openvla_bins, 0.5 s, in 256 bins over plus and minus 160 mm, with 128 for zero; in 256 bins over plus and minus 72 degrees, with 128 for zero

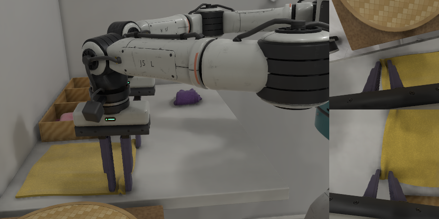R -83 78 856, 4 97 25, -100 3 3, 24. L -86 144 672, 4 91 42, -100 3 3, 20. Base. Camera 373, -5 -94 -34

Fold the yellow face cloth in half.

124 128 129 128 128 129 14 125 128 127 128 128 128 14 128 128 128
